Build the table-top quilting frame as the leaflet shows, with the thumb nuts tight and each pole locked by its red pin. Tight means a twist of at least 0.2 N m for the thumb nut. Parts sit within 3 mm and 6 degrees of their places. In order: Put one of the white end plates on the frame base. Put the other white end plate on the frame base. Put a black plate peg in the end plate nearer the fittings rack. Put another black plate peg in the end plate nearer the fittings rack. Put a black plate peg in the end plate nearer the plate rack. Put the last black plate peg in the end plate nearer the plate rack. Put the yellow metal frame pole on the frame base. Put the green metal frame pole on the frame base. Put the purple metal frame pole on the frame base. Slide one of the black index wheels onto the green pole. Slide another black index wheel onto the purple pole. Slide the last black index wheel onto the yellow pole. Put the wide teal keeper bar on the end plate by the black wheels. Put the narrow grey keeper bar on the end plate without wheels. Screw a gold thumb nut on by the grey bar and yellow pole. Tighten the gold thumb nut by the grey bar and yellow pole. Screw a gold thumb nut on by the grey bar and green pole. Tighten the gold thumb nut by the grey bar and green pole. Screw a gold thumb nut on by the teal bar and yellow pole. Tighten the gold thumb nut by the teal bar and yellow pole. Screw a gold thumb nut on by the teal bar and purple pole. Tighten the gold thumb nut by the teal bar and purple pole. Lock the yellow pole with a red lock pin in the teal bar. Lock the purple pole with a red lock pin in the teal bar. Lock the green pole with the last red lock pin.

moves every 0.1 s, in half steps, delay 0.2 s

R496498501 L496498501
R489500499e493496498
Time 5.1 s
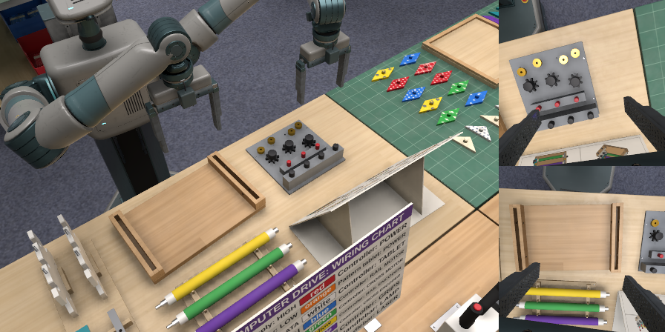C549 R453681430500600500588500548128e380649405 L539705494500600500588500548128e519641577

R476504496e475486492
R456508489500498500500e448474483
R435512480e422466477
R414514473500496500500e398456473 L496496501
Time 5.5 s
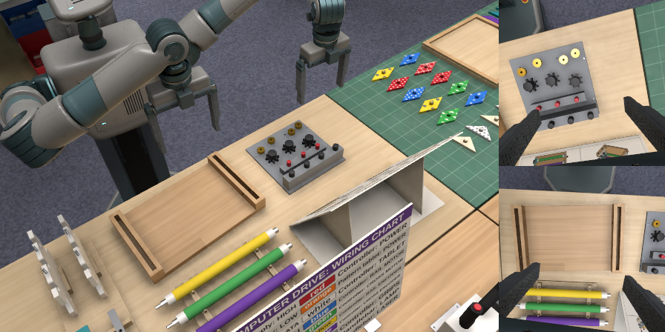C549 R452681430500600500588500548128e379648405 L539705494500600500588500548128e519641577

R398518466500496500500e378448476
R392520464500496500500e371448482
R391522462502496499500
R392524464502496499500e387500471
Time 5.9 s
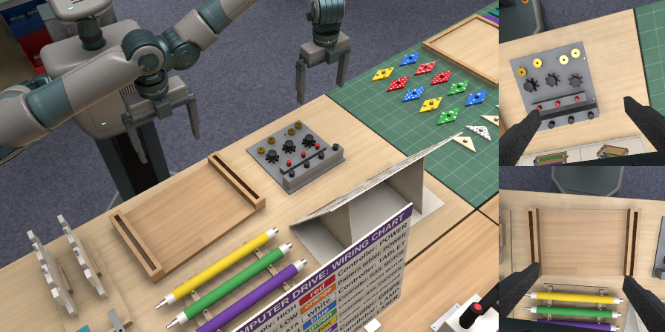C549 R438684425500600499587500550128e363641400 L539705494500600500588500548128e519641577

R391526462502494499500
R389528463
R391528462501496502500e397530471
R391526462501496502500
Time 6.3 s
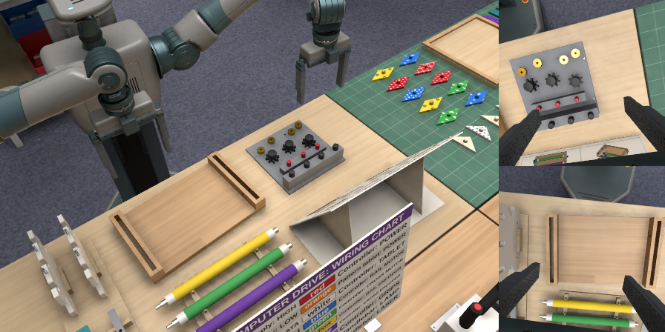C549 R421689418501600500585499553128e343639396 L539705494500600500588500548128e519641577

R393524462501496502500
R395522463501496502500
R399520462501496502500e405534492
R411518467500496500500
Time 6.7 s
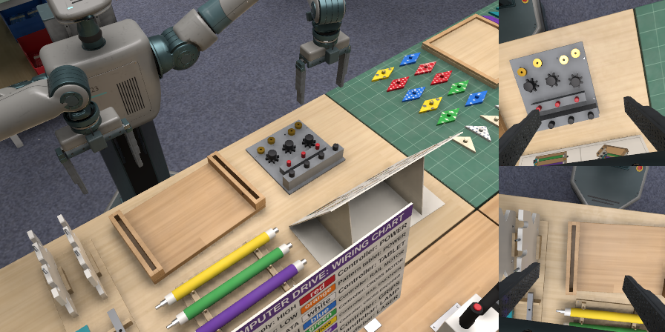C549 R403693412501600500584500555128e325644391 L539705494500600500588500548128e519641577

R423514473500496500500
R439510481
R455506485
R471504491
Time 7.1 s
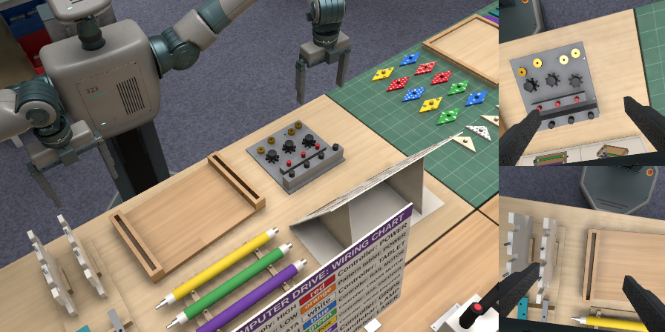C549 R389696406501600500583499556128e309650390 L539705494500600500588500548128e519641577

hold
R492500500
hold
hold
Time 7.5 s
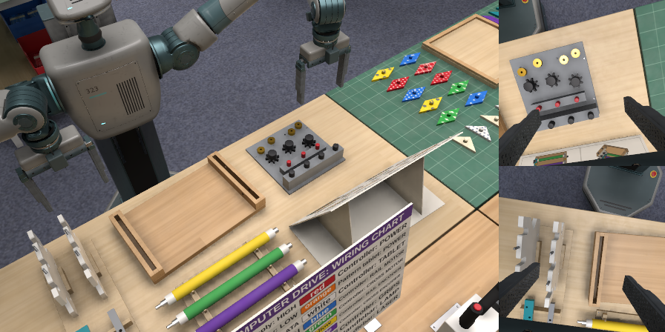C549 R385697404500600500582500557128e304652390 L539705494500600500588500548128e519641577

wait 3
R496498501
hold
hold
R496498501
hold
hold
R492508492500500500489
R485520481500500500464
R474536465
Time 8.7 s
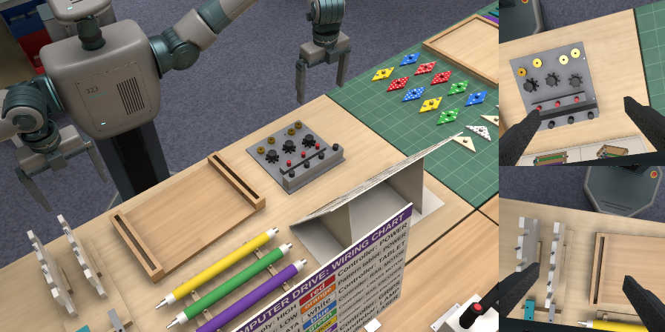C549 R384697404500600500582500557128e303652390 L539705494500600500588500548128e519641577

R467548451500500500464e464538495
R462562440
R460568434500500500483
R466572441
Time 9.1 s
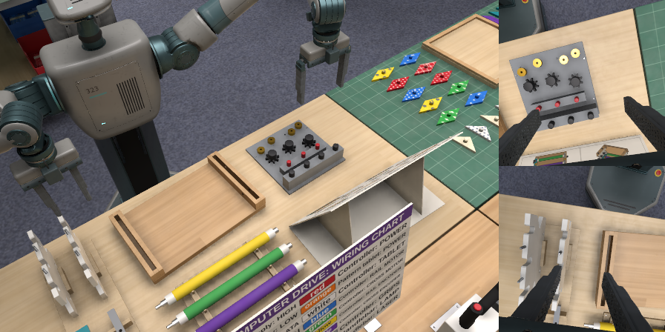C549 R381703398500600500582500557063e300656389 L539705494500600500588500548128e519641577

R473572453
R482574470
R490574484498500501497e484536496
R494576493
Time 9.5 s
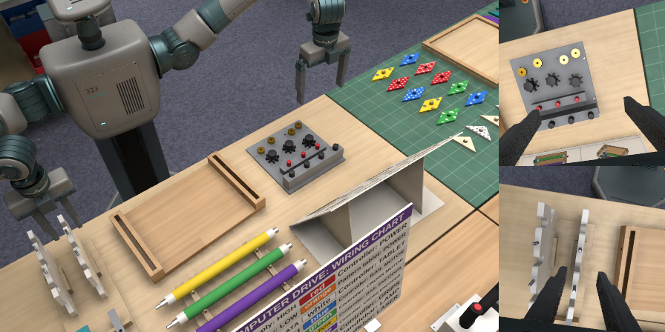C549 R376715389500600501582499557046e293665388 L539705494500600500588500548128e519641577

R495578497
R496578499
R496578501
R498574501
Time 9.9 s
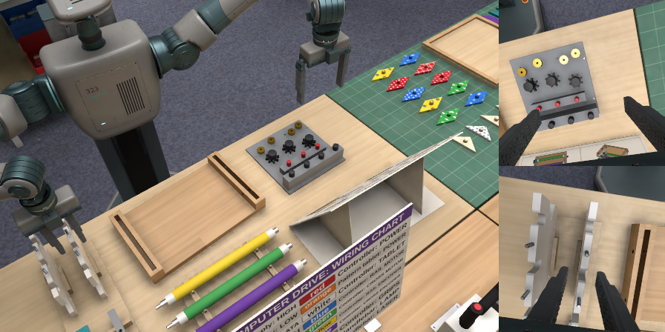C549 R375728387500600500582500557043e291671388 L539705494500600500588500548128e519641577

R499566502499500498503
R501552502e499522496
R499538504499500498494
R499520502
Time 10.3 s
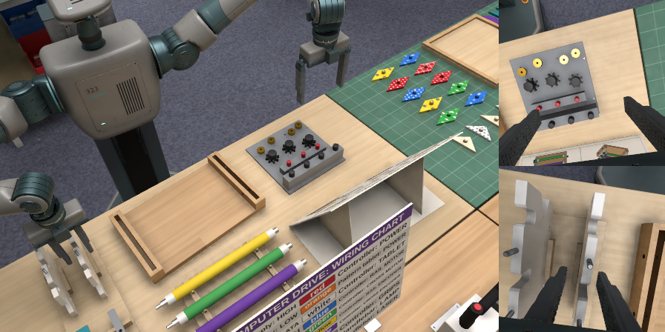C549 R375741387500600500582500557046e290678387 L539705494500600500588500548128e519641577

R499510502
hold
hold
hold
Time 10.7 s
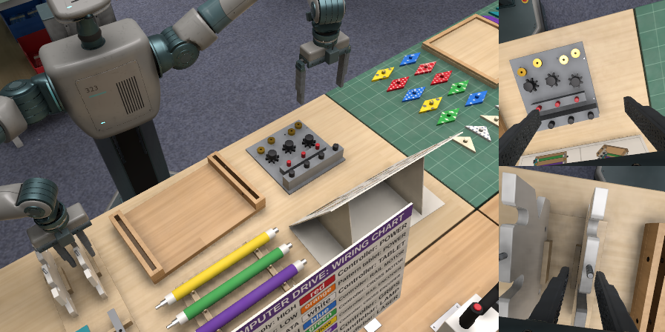C549 R375744387500600500582500557040e290680386 L539705494500600500588500548128e519641577

hold
hold
R498498501500500500460
hold
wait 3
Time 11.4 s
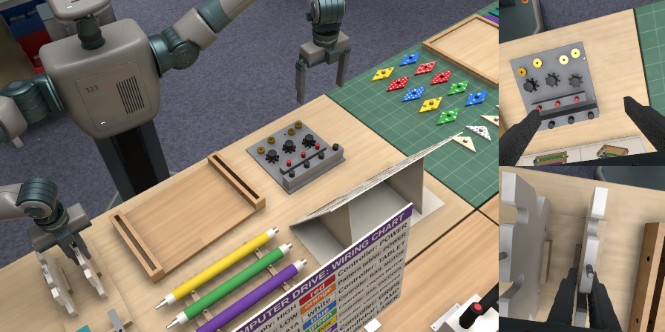C549 R375744387500600500582500557011e290680386 L539705494500600500588500548128e519641577

hold
R498486501
R498470501
R498450501
R498436501
R498430501
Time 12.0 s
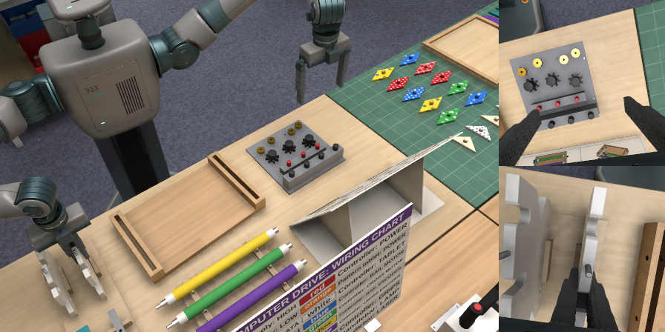C549 R375742387500600500582500557012e290679386 L539705494500600500588500548128e519641577

R497428503
R499430502
R501432504e510464506
R508440508
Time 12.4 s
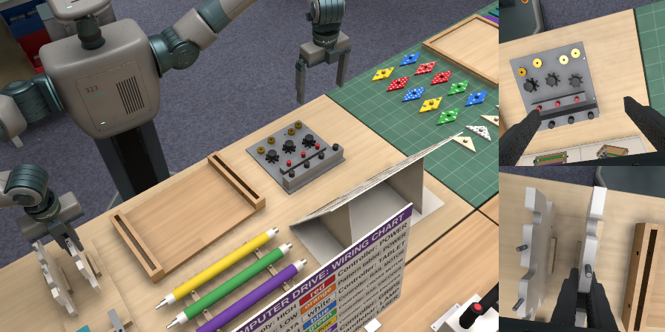C549 R375731387500600500582500557012e290675387 L539705494500600500588500548128e519641577

R519450518
R538466534
R558480549
R574490561500498500500e580474483
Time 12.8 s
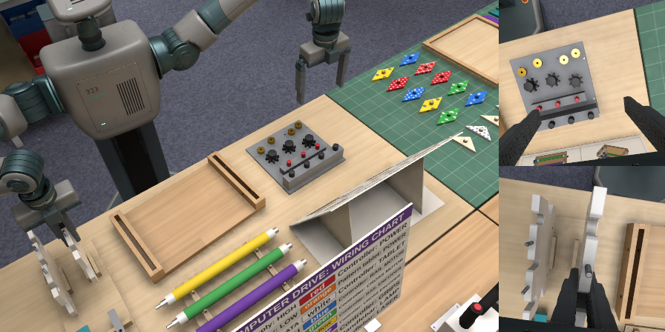C549 R377722388500600500582500557012e292669388 L539705494500600500588500548128e519641577

R584496569
R585500571
R585502573500498500500
R585502573e602480494
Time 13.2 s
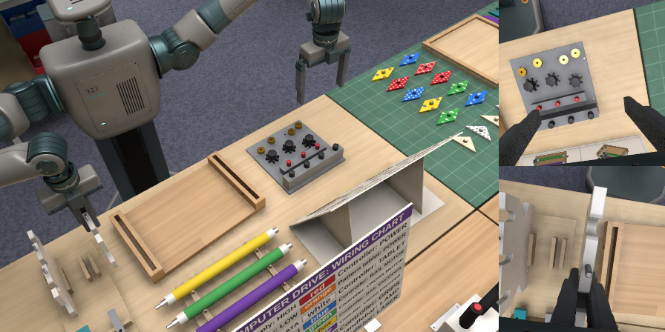C549 R389721398500600500582500557012e304665385 L539705494500600500588500548128e519641577

R586500575500496500500
R585498573
R585498571e605482506
R585500571501498498500
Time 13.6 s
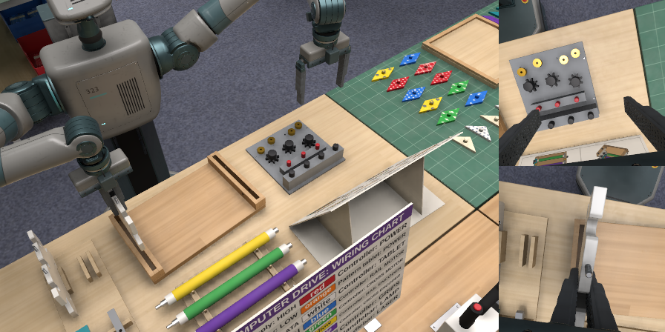C549 R404722410499600500581501558012e321662384 L539705494500600500588500548128e519641577

R587500572
R587500572499498498500e611486521
R586500571
R586500571499498498500
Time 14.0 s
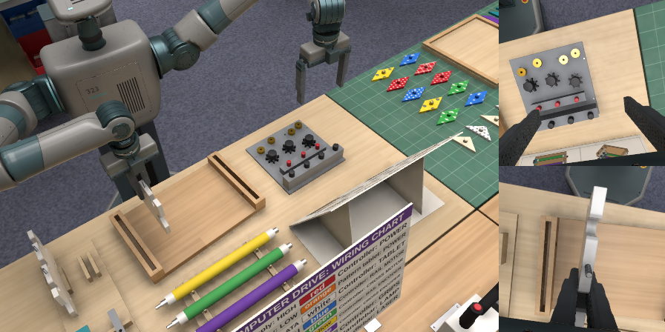C549 R418722422500600500581500559012e339659386 L539705494500600500588500548128e519641577

R585500571e606490534
R585500571501496498500
R584498569
R581498566
